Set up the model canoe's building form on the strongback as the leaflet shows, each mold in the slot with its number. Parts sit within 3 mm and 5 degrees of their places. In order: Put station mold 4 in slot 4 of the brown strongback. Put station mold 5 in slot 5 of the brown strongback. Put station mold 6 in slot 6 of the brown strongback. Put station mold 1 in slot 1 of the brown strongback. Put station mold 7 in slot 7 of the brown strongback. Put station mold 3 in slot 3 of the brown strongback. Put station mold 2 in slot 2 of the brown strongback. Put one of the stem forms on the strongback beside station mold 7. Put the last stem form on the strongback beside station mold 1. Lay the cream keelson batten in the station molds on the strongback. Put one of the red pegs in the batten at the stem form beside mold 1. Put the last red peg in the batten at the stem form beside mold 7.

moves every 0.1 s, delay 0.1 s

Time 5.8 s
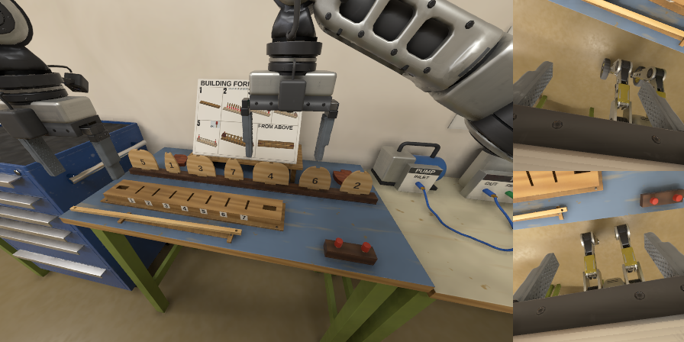C534 R507534314500600500600500491110e568509291 L418542311500600500600500491110e379495251 E505533

hold
R500498500 L500498500
R500493500e500493500 L500493500e500493500
R500486500e500485500 L500486500e500485500
R500479500e500480500 L500479500e500480500
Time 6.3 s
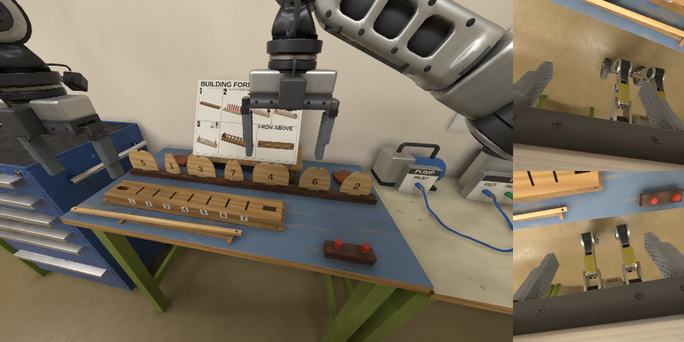C534 R507533314500600500600500491110e568510291 L418541311500600500600500491110e379495251 E505533

R500475500e499477500 L500475500e501478500
R500475500e499477500 L500475500e501477500
R500477500e500478500 L500477500e501478500
R500479500e500479500 L500479500e500479500
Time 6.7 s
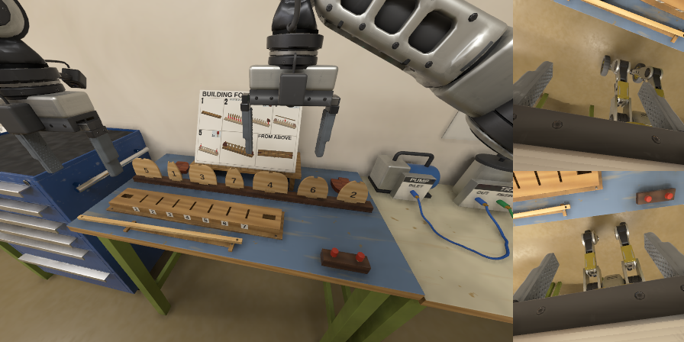C534 R507532314500600500600500491110e568509291 L418540311500600500600500491110e379495251 E505533

R500480500e500479500 L500480500e500479500
R500480500e500479500 L500480500e500479500
R500480500e500480500 L500480500e500480500
R500480500e500480500 L500480500e500480500
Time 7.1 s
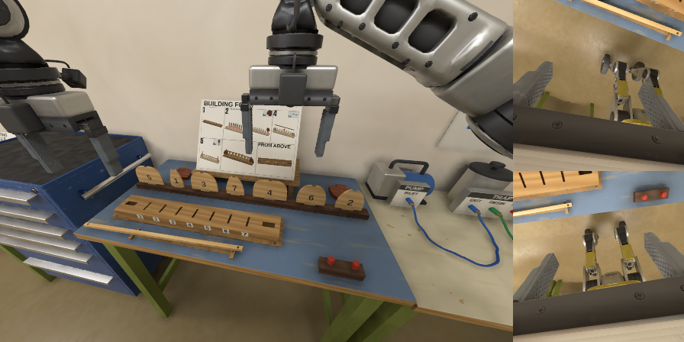C534 R507532314500600500600500491110e568509290 L418540312500600500600500491110e379495251 E505533

R500480500e500480500 L500480500e500480500
R500481500e500480500 L500481500e500480500
R500483500e501482500 L500483500e499482500
R500488500e502486501 L500488500e498485500
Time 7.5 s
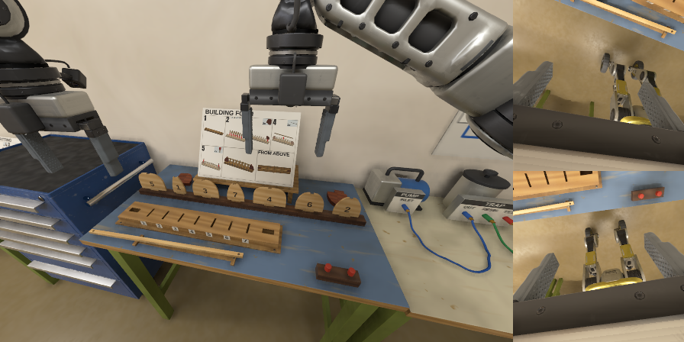C534 R507532314500600500600500491110e568509290 L418540312500600500600500491110e380495251 E505533

Re502493501 Le499492500
hold
hold
hold
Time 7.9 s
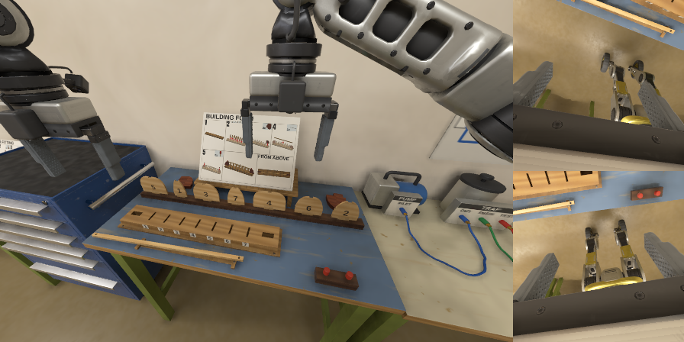C534 R507534314500600500600500491110e568509291 L418542311500600500600500491110e379494251 E505533

hold
hold
B500500504
B500500510
B501500518
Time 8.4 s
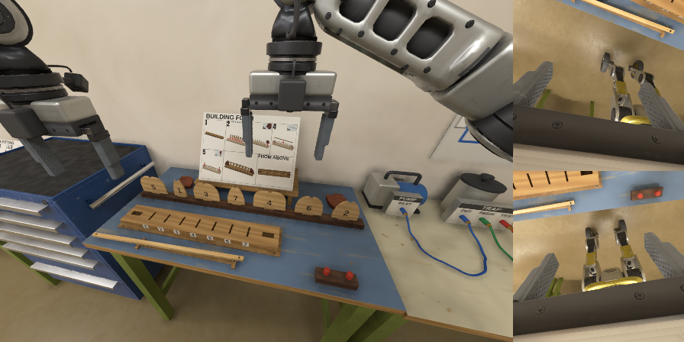C534 R507534314500600500600500491110e567509291 L418542311500600500600500491110e379494250 E505533

B502500525
L499500500 B502500533
B502500539
L499500499 B502500546
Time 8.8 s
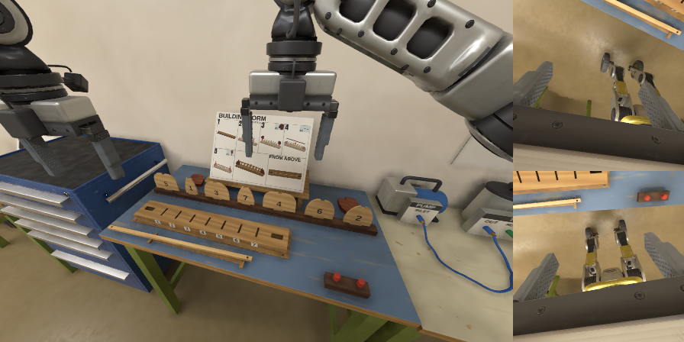C534 R507534314500600500600500491110e568509291 L418542311500600500600500491110e379494251 E505533

R499500500 B502500552
R499500500 B502500557
B503500562
B504500568
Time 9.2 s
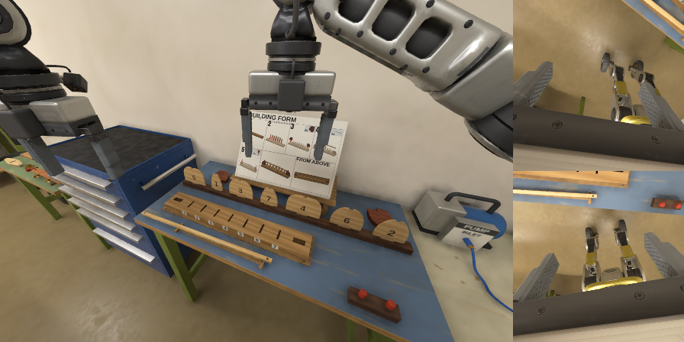C534 R507534314500600500600500491110e566509293 L417542311500600500600500491110e378495248 E505533

B504501572
L499500500 B503501575
L499500499 B503500578
B504500580
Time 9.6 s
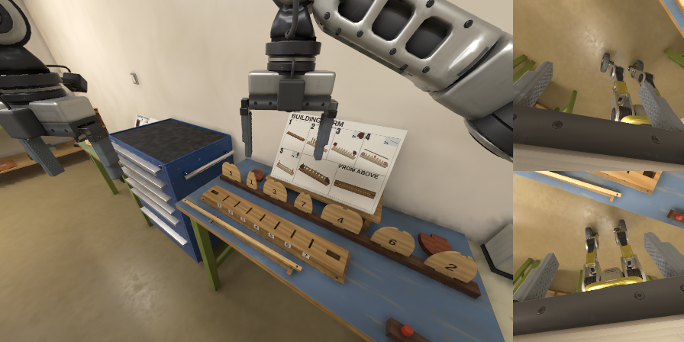C534 R507534314500600500600500491110e568509291 L417542311500600500600500491110e379495250 E505533

R500500500 B504500582
B504500583
B504500584
B504501583
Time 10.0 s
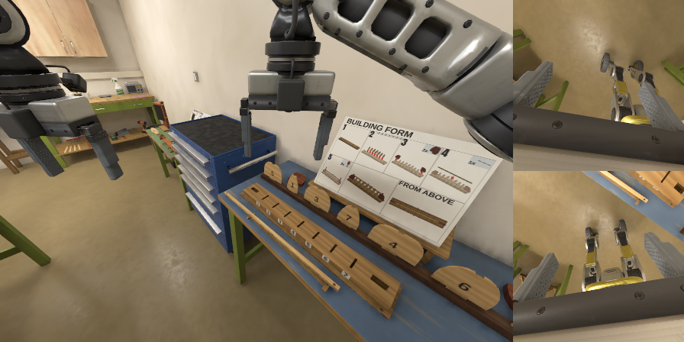C534 R507534314500600500600500491110e568509291 L417542311500600500600500491110e379495250 E505533

B504501582
B504500580
B504500578
B503500575
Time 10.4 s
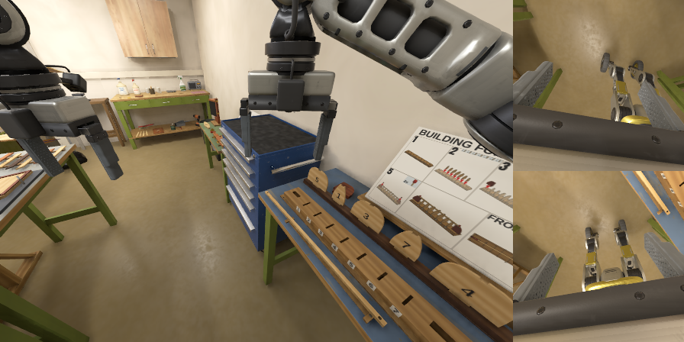C534 R507534314500600500600500491110e568509291 L417542311500600500600500491110e379495250 E505533

B503500572
B503500568
B503500563
B503500557
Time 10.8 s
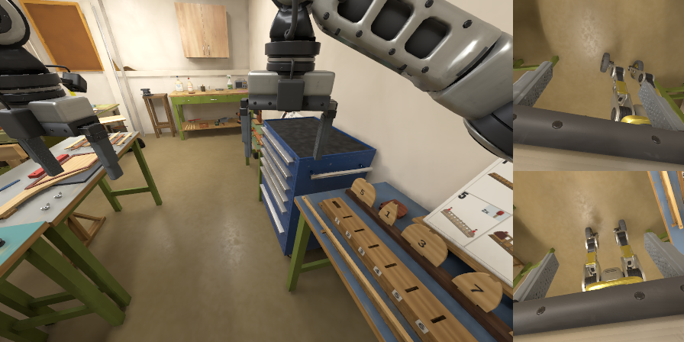C534 R507534314500600500600500491110e566509293 L417542311500600500600500491110e378495248 E505533

B503500551
R501500500 B502501545
B502501539
L501500500 B502500533
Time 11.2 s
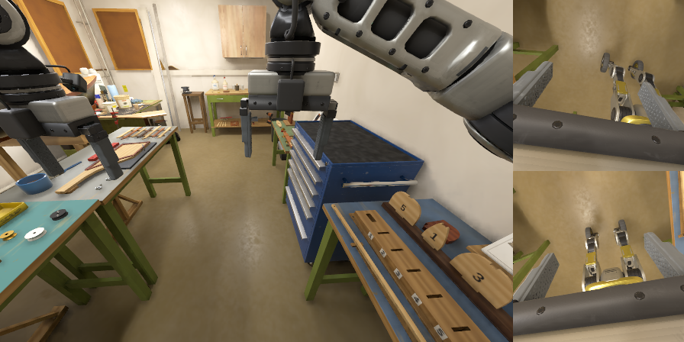C534 R507534314500600500600500491110e568509291 L417542311500600500600500491110e379495251 E505533

B501499526
R501500500 B500500518
L501499501 B500500510
L500500501 B501500503
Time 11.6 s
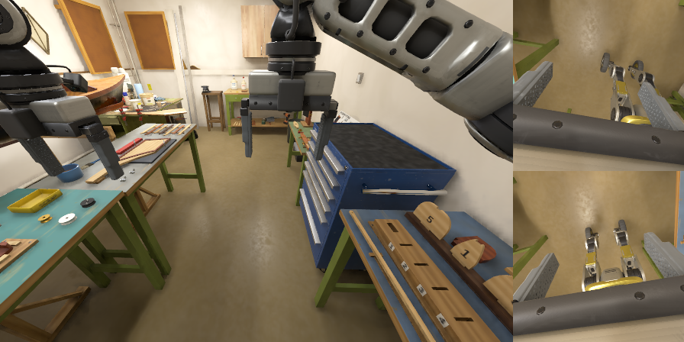C534 R507534314500600500600500491110e568509291 L418542311500600500600500491110e379494251 E505533

R501500501 B502500495
B504500486
R501500500 B507500477
B510500469
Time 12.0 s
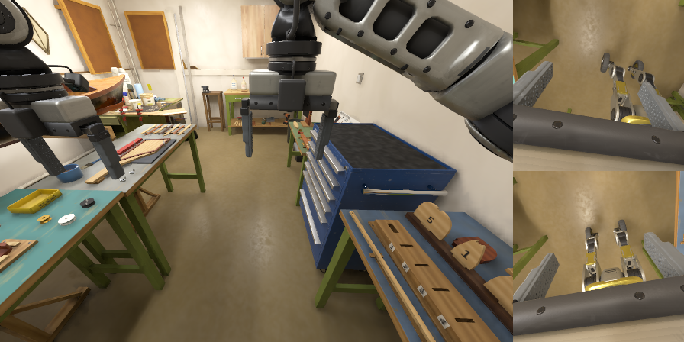C534 R507534314500600500600500491110e568509291 L418542312500600500600500491110e379494251 E505533

L501500501 B513500462
B516499455
R501500500 B518499447
L501500501 B519499441
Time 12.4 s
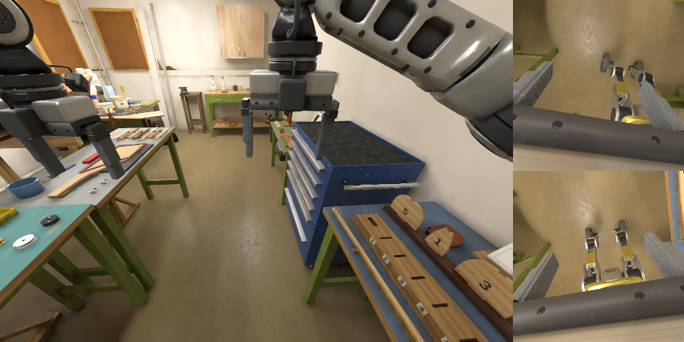C534 R507534314500600500600500491110e568509291 L418542312500600500600500491110e379494251 E505533

B521499435
B523498430
B524498426
L501500501 B525498423
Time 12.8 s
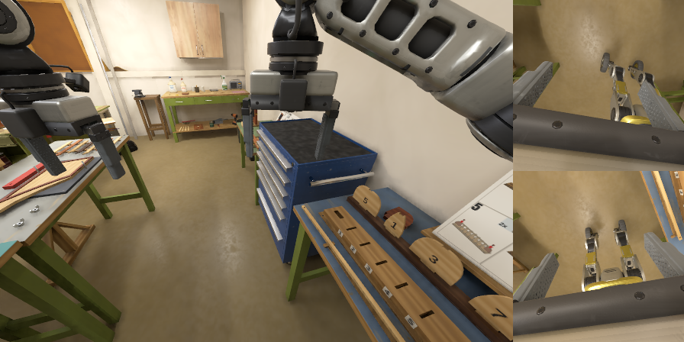C534 R507534314500600500600500491110e569509291 L418542312500600500600500491110e380494251 E505533

R501500500 B526498421
B526498419
B526498418
B527498418
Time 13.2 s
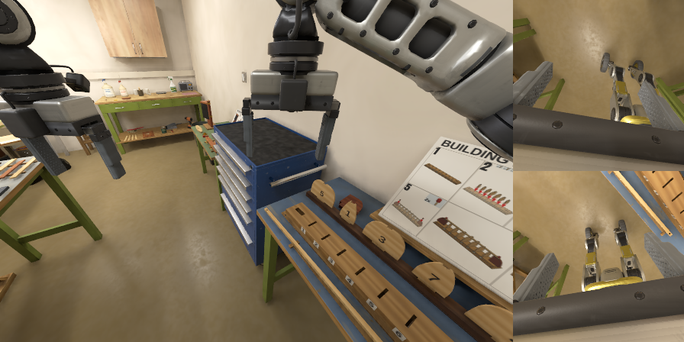C534 R507534314500600500600500491110e571509289 L418542312500600500600500491110e381494256 E505533

B527498420
B526498422
B524498424
B523499428
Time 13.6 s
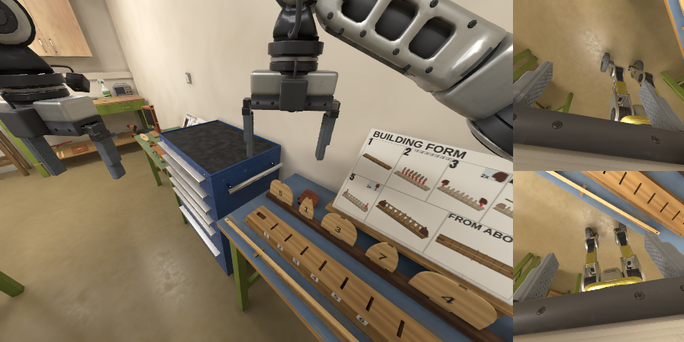C534 R507534314500600500600500491110e569509290 L418542312500600500600500491110e380494251 E505533

B522499433
B520499438
B518499444
B516499451
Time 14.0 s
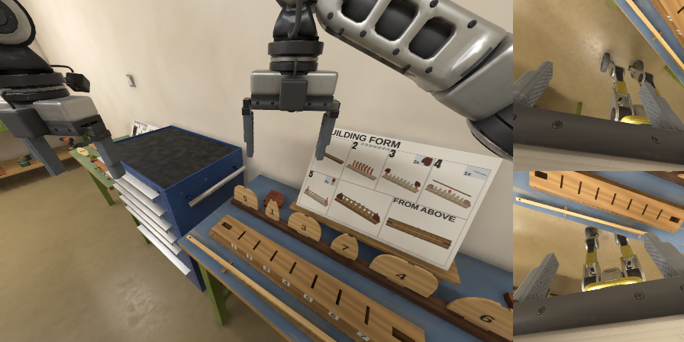C534 R507534314500600500600500491110e569509290 L418542312500600500600500491110e380494251 E505533

B514499458
R499500500 L499500499 B511500466
B508500474
B506500482
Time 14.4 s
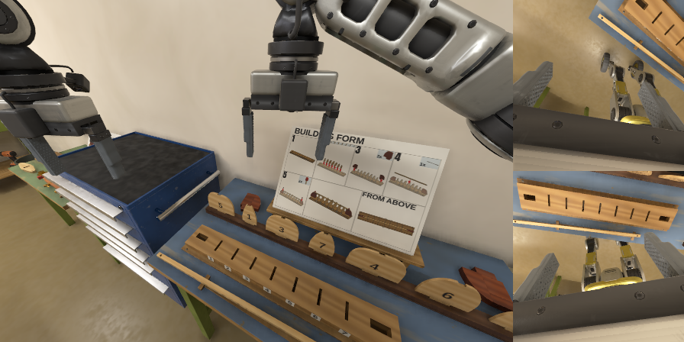C534 R507534314500600500600500491110e569509290 L418542312500600500600500491110e379494252 E505533

R499500499 B503500490
R499500500 L499500499
L499500499
hold
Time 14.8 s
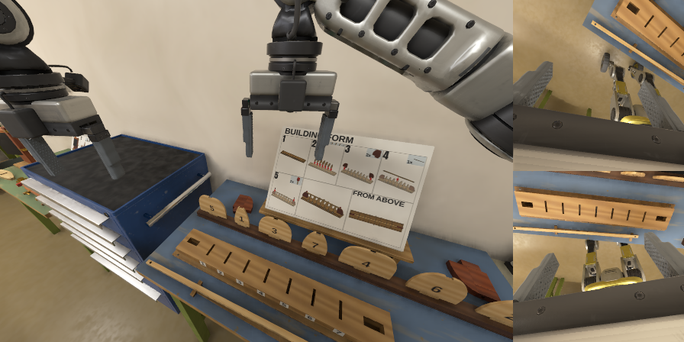C534 R507534314500600500600500491110e568509291 L418542311500600500600500491110e379494251 E505533

hold
hold
E491505
E467520
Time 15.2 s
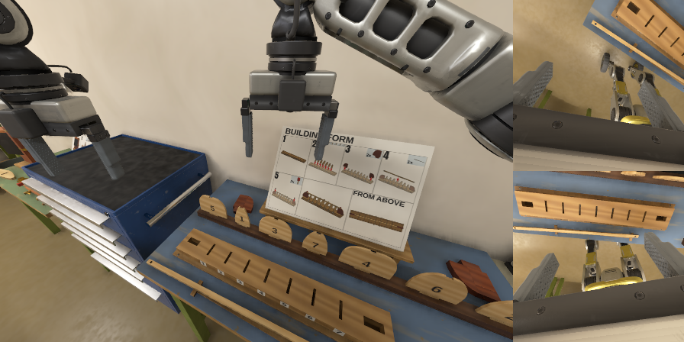C534 R507534314500600500600500491110e568509291 L418542311500600500600500491110e379494251 E505533

E435540
E409556
E400562
E413553
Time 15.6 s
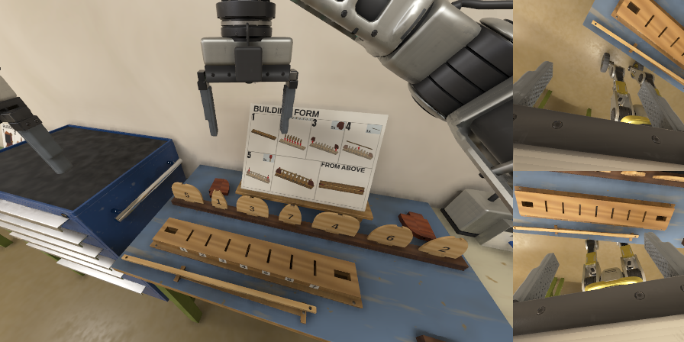C543 R482530316500600500598500519110e547505310 L397538288500600500598500519110e376490219 E489543

E444534
hold
hold
hold
